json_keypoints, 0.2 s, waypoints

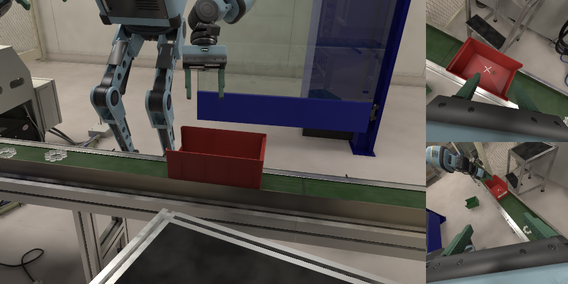R 450 -87 826, 23 77 -60, 92 -37 -12, 110. L 580 406 631, 54 15 -83, 26 -96 0, 70. Camera 1401 580 912, -88 -16 -44, -19 98 2
{"right": {"points": [422.3, -179.3, 898.1, 390.2, -63.1, 834.0, 509.8, -111.6, 818.2]}, "left": {"points": [515.1, 388.6, 730.5, 591.8, 362.7, 631.1, 567.9, 449.7, 631.0]}}

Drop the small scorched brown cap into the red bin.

{"done": true}
